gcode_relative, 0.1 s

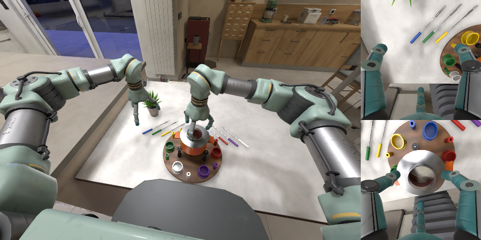R 472 4 228, 0 0 -100, -71 -71 0, 95, tips 0 -56 147, 48 28 147, -48 27 147. L 552 282 214, 0 0 -100, 50 -86 0, 142, tips 0 82 146, 71 -41 146, -71 -41 146. Base. Camera 106 14 666, 68 11 -73, 16 -99 0

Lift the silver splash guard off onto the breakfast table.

T1 G91 G1 X-0.4 Y-1.1 Z-8.2 A0.0 B0.0 C0.0 S95.6
